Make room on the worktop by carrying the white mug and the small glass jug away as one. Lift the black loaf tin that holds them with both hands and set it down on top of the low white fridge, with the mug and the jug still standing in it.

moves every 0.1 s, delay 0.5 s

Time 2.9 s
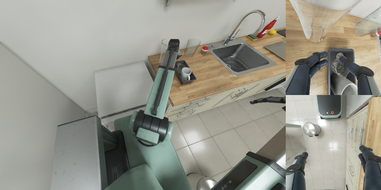C558 R643611286499600498469501595126t500425646i512574647m488574647e625561270 L570651429529584545591461515028t500523646i512478647m488478647e543605377

L505514501t500494500i500505500m500505500
L504509499
L502505499i500505500m500505500
L501502499t500494500i500506500m500506500
Lt500495500i500505500m500505500
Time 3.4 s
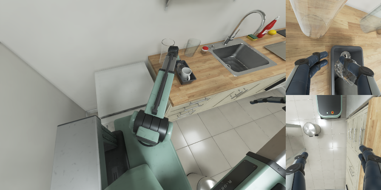C558 R643611286499600498469501595126t500425646i512574647m488574647e625561270 L572662428529585545591461515028t500523646i512478647m488478647e545613377

Lt500495500i500506500m500506500
Lt500494500i500506500m500506500
Lt500495500i500506500m500506500
Lt500495500i500506500m500506500
Lt500499500i500506500m500506500
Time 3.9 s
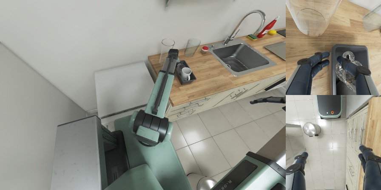C558 R643611286499600498469501595126t500425646i512574647m488574647e625561270 L573667428529584545591461515017t500517646i512483647m488483647e546617377

Lt500491496i500506497m500507497
Lt500483490i500512493m500513493
Lt500476486i500516490m500517490
hold
Li500516492m500517491
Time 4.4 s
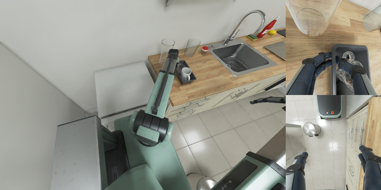C558 R643611286499600498469501595126t500425646i512574647m488574647e625561270 L573667428529584545591461515002t500510646i512491647m488491647e546617377

hold
hold
L500497498
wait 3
R499502505502503500500t500502501i500499501m500499501 L502497498500502500500
R498506512504507501500t500507503i500495502m500495502 L503497497500503500500
R497512522506513502500t500505500i500495500m500495500 L505497496500505499500
R495518530508518503500t500509499i500490499m500490499 L506497495501507499500
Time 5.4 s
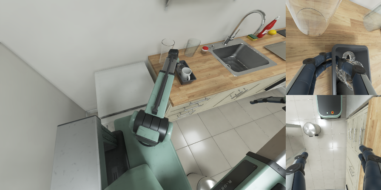C558 R643611286499600498469501595126t500425646i512574647m488574647e625561270 L573667428528585545591462515000t500508645i512493646m488493646e546617377

R491523540510524506500t500507498i500492498m500492498 L507497495501510499500
R487527547512528508500t500508499i500491499m500491499 L509497494500513500500
R484531552513532511500t500507500i500489500m500489500 L509497494500515500500
R481533555513534513500t500507500i500488500m500488500 L509497494500516500500
R479532553512535515500t500506500i500488500m500488500 L509498494500516499500
R476529550511535517500t500506500i500489500m500489500 L510498493500515499500
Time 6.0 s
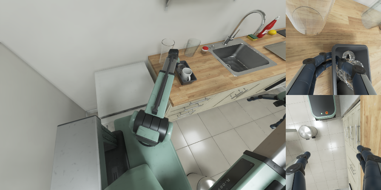C558 R642615294498600505483495598118t500432647i512567648m488567648e625564273 L575667427531585543592461510000t500508645i512493646m488493646e546617377

R475526548510534519500t500507500i500488500m500488500 L510498492500514500500i500518492m500515493
R473523547510533521500t500508500i500488500m500488500 L510497491500514500500
R474521546508533522500t500509500i500488500m500488500 L511497491500513500500
R474519543507532523500t500509500i500488500m500488500 L511498491500512499500
R475517541506532524500t500509500i500488500m500488500 L512498491500511499500m500513494
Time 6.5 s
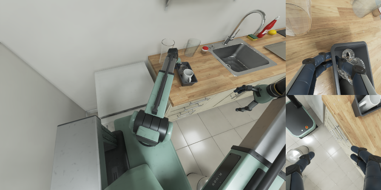C558 R635629317489596526533479592090t500443646i512551647m488551647e623578283 L579667425540585536592461490000t500508645i512492646m488494646e546616380

R475516538505531526500t500509500i500488500m500488500 L511498491500510500500
R475516535504530527500t500511500i500495500m500495500 L511498491500509500500
R476515532503529527500t500512500i500495500m500495500 L511498491500508500500
R477514529501527527500t500513500 L510498491500507500500
R479513527501525526500t500504499i500496499m500496499 L509498492500507500500
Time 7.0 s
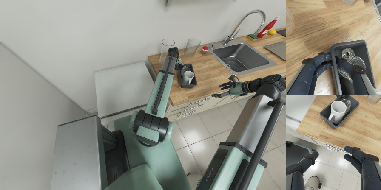C558 R624640338478586546579488560062t500455646i512534647m488534647e618592291 L584667422546585527588461472000t500509645i512492646m488495645e547617382

R482512522500522523500t500510497i500491498m500491498 L508499493500506499500
R485511517500518520500t500504499i500498500m500498500 L507499494500505499500
R490507512500514515500t500509498i500496499m500496499 L505499495
R494505509500509511500t500500501i500504501m500504501 L503499496500502500500
R497502505500505506500
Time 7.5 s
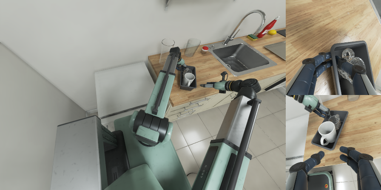C558 R613648354471573562596523518036t500471646i512523647m488523647e613604297 L589667418549585521583461460000t500509645i512492646m488495646e550617382

hold
hold
hold
hold
hold
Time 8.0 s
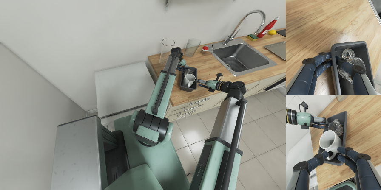C558 R606653363469564570587549493021t500480644i512518646m488518646e609612301 L592667416551584518581461455000t500509645i512492646m488495646e551617382

R500498499
R501497498
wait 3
R508497501500497500500 L501498498500499500500
R515499502500493500500 L501498499500497500500
R516510502500493500500 L501498499500495500500
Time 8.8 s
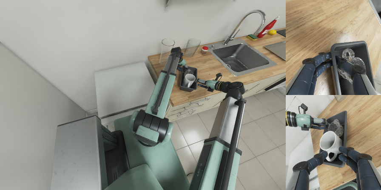C558 R606653363469564571585551492027t500477645i512521647m488521647e609613301 L592667416551584518580461455000t500509645i512492646m488495646e551617382

R511523501500494500500 L501498499500494500500
R505530500 L500498499500494499500
R501530500 L500498499500494499500
R498526500 L500498499500494500500
R495521501 L500498499500494500500t500476486m500513494
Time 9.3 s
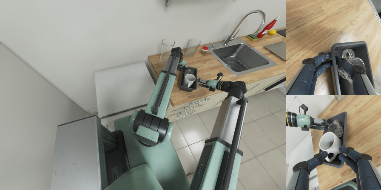C558 R608653364467564569586551494027t500477645i512521647m488521647e613612302 L592667416550585518581461456000t500509645i512492646m488495646e552617382

R494517501
R494513501t500504500i500495500m500495500 L500498499
R496509500
R497505499t500504500i500495500m500495500
Rt500504500i500495500m500495500
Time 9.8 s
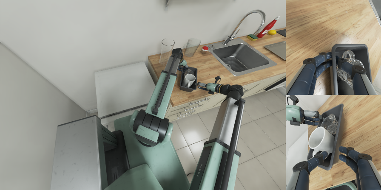C558 R611664364463564568586551499027t500477645i512521647m488521647e617622304 L592667416548585523585461464000t500509645i512494646m488494646e552617379

Rt500504500i500495500m500495500
Rt500504500i500495500m500495500
Rt500504500i500495500m500495500
Rt500499500i500495500m500495500
Rt500499500i500495500m500495500
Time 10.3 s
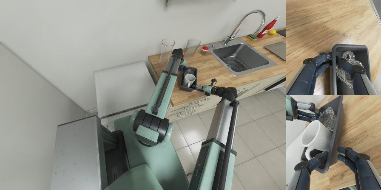C558 R608670365463564568586551499019t500481645i512517647m488517647e615627305 L592667416547585524586461467000t500508645i512494646m488493646e553617378

Ri500495500m500495500
Ri500497500m500497500
Rt500507498i500496498m500496498
Rt500505500i500497500m500497500
Rt500502499i500498499m500498499
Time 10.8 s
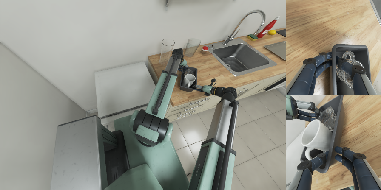C558 R608671365463564568586551499009t500485646i512511647m488511647e615627305 L592667416547585524586461467000t500508645i512494646m488493646e553617378

Rt500510496i500492497m500491497 L500497499
R500495499t500518490i500486492m500485492 L500494499
R500490499t500522489i500484492m500483491 L499489499
R500483499i500484492m500483491 L499482499
R500478498 L499478499
R500476498 L500478499
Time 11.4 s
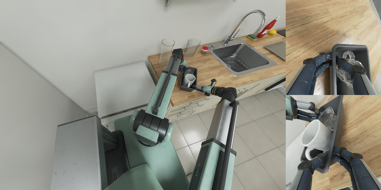C558 R608671365463564568586551499002t500485645i512505646m488505646e615627305 L592667416547585524586461467000t500508645i512494646m488493646e553617378

R501479498 L500481499
R501486498 L500487499
hold
hold
hold
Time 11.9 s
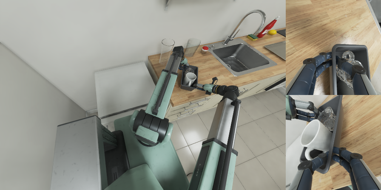C558 R608666365464564567586551498000t500487645i512504646m488505646e614624305 L592662416547585524586461467000t500508645i512494646m488493646e552613378

R495496498501498501500 L491496498501498499500
R488495498501497501500 L482495497501497499500
R477493498501495501500 L469493496500495500500
R469491499501493501500 L459492495500494500500
R461491500500492501500 L449491494500492500500
R457492501500491501500 L442492493500491499500
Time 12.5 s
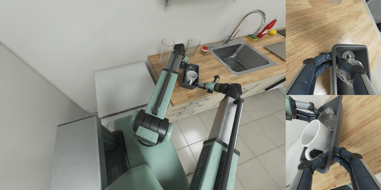C558 R608662365464564567586551498000t500487645i512504646m488505646e614620305 L592658416547585524586461467000t500508645i512494646m488493646e552609378

R453494501500490501500 L437494492500490500500
R452496501501489502500 L435497490500490500500
R450496500501489502500 L433498488500490500500
R450495500501489502500 L432498487500490500500
R449495500501489501500 L432498489500490500500
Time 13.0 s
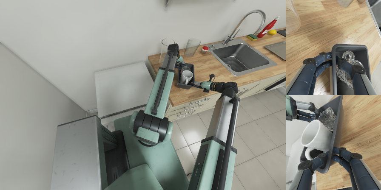C558 R596660366458564564586551506000t500487645i512503646m488505646e605618307 L575656415545585529589461475000t500508645i512493646m488493646e537607373

R449496502500489501500 L433499491500490500500
R450497502500489501500 L433499492500490500500
R451498502500489501500 L433498491500489500500
R451498501501489501500 L433497491500489500500
R451499501501489501500 L434497491501489500500
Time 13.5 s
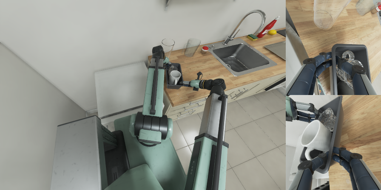C558 R576659366449564558584551518000t500487645i512503646m488505646e594617310 L548655412541585535591461488000t500508645i512493646m488493646e520607366

R450502502500489501500 L435500491501490500500
R449507503500490501500 L436504492501490501500
R449514503500490502500 L438512492500490501500
R452522503500490502500 L441521492500490500500
R462531502500492501500 L453531492500492500500
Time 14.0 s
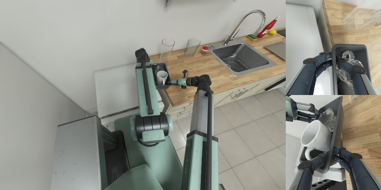C558 R553658368440564548580551532000t500487645i512503646m488504646e579617316 L518656408535585540592461503000t500508645i512493646m488493646e499607359

R473538500500494501500 L466537494500494500500
R485539499500496501500 L482538496
R493536498 L492535497500498500500
R498528498 L498529498
R500522498 L499522498
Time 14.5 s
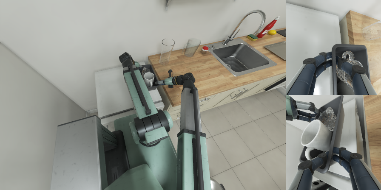C558 R530663370433563538574552544000t500487645i512503646m488504646e563622323 L489660405528584546591461517000t500508645i512493646m488493646e480611354

R501516499500499501500 L500516499
R501511500 L500511499
R501506500 L500506499
hold
hold
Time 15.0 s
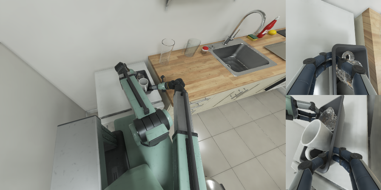C558 R522680371431563535571551548000t500487645i512504646m488504646e558636325 L480677404526585547589461522000t500508645i512493646m488493646e474624352

hold
R501499499499500500500t500516492i500488494m500487494 Lt500482490i500513494m500510496
R501498500t500506498i500496498m500496498 L501498499t500494497i500504498m500504499
Rt500499500i500501500m500501500 Lt500501500i500499500m500499500
R502496500t500497500i500504500m500503500 L500497499t500503500i500497500m500497500
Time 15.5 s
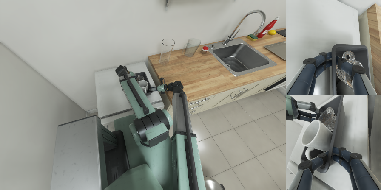C558 R521686371431563535571551548000t500487645i512503646m488504646e557640326 L479682404525584547589461522000t500508645i512493646m488493646e473628353

R504489500t500495500i500505500m500505500 L499491499t500505500i500495500m500495500
R506481500t500499500i500506500m500506500 L497483498t500501500i500498500m500498500
R507471501t500493500i500512501m500512501 L495472497t500507500i500492500m500492500
R508463500t500481500i500524500m500520501 L494463497t500518500i500484500m500481501
R507458494t500478500i500524500m500521500 L494456497t500524499i500475498m500480500
R506455488t500486500i500519500m500519500 L495453497t500519500i500480500m500481500
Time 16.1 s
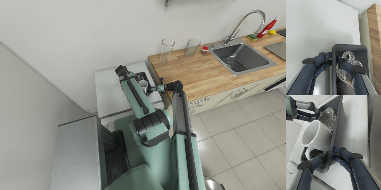C558 R522685371431564534571551548005t500484645i512506646m488506646e558639327 L479682404526584547589461522003t500511646i512491646m488491646e473627353

R506453481i500509500 L496452497i500488500
R507452477 L497453498
R506460477 L499461499t500501500i500499500
R504470480 L500471499
R502484487 L501483499
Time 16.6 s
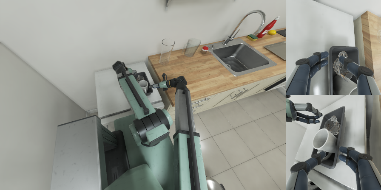C558 R524673371431564534571552548041t500468646i512527647m488524647e560629326 L477670403525584547589461522035t500527646i512476647m488475647e472618352

R502492494 L501492499
hold
hold
hold
hold
